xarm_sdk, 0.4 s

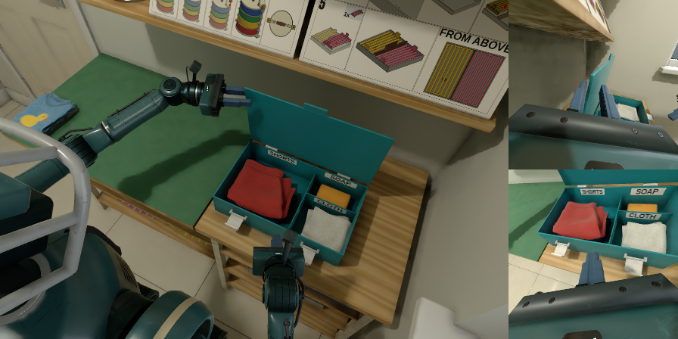R 383 -254 901, 71 33 -62, 42 -91 0, 0. L 654 -39 1058, 31 -95 4, -94 -31 -15, 24. Base. Camera 55 -352 1679, 52 25 -82, 45 -90 1
right.set_servo_cartesian([382.8, -254.4, 900.7, 180.0, -52.0, 25.0])
right.set_gripper_position(0)
left.set_servo_cartesian([654.4, -38.7, 1058.1, -74.5, -81.1, -177.4])
left.set_gripper_position(187)
base.move(0.0, 0.0, 0.0)

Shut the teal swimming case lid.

right.set_gripper_position(2)
left.set_servo_cartesian([616.4, -38.9, 1051.2, -78.2, -70.8, -178.8])
base.move(0.2, 0.0, 0.0)
